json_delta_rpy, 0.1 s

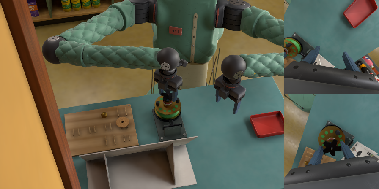R 623 -26 151, 0 1 -100, 48 88 0, 56. L 689 214 203, 0 0 -100, 62 79 0, 75. Camera 1808 104 1514, -65 -13 -75, -16 99 -4

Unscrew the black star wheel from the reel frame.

{"right": {"position": {"x": 0.3, "y": 0.6, "z": -0.5}, "rotation": {"roll": -0.3, "pitch": 0.0, "yaw": 10.4}, "grip": 0.42}}
